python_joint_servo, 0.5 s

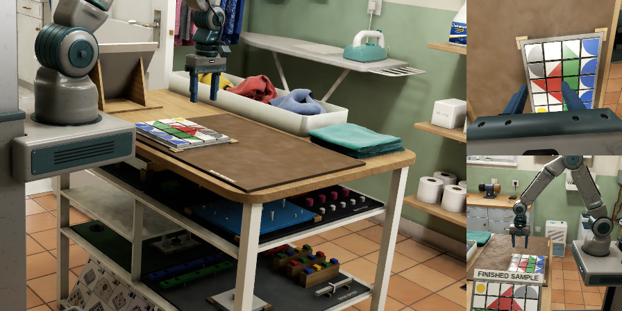R joints 2 25 -1 118 1 37 93, 498 -24 126, 1 0 -100, -99 13 -1, 60. Torso joints 529. Base. Camera -800 -1265 523, 72 62 -30, 67 -74 8
arm.servo_j([0.035, 0.441, -0.024, 2.056, 0.017, 0.638, 1.627])
arm.gripper.move(0.060)
torso.move(0.529)
base.move(0.000, 0.000, 0.000)

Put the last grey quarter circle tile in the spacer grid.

arm.servo_j([-0.014, 0.219, -0.028, 2.127, 0.009, 0.795, 1.678])
